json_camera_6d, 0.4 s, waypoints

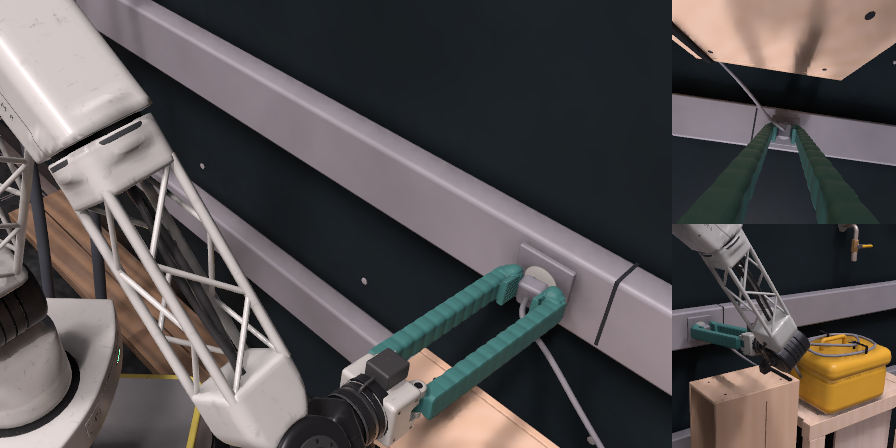R 247 94 960, 71 -32 63, -70 -44 56, 35. Camera 1636, 0 -77 -64
{"arm": {"position": [0.247, 0.094, 0.960], "rotation": [-0.096, 0.838, 0.537, -0.699, -0.441, 0.563], "gripper": 0.035}}

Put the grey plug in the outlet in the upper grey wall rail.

{"arm": {"position": [0.245, 0.084, 0.967], "rotation": [-0.107, 0.833, 0.543, -0.636, -0.477, 0.607], "gripper": 0.001}}
